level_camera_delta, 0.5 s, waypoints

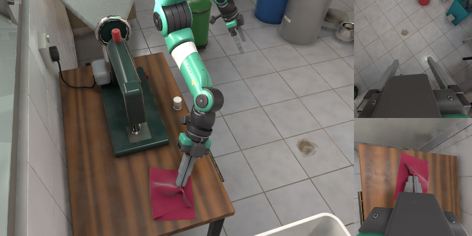R 16 752 411, -28 82 -50, -92 -38 -12, 2. L 289 784 1090, 47 88 -11, -23 0 -97, 80. Base. Camera 807, 0 76 65, 100 0 0

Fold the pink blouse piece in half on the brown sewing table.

R512524494507505500502 L500499500 B500500500
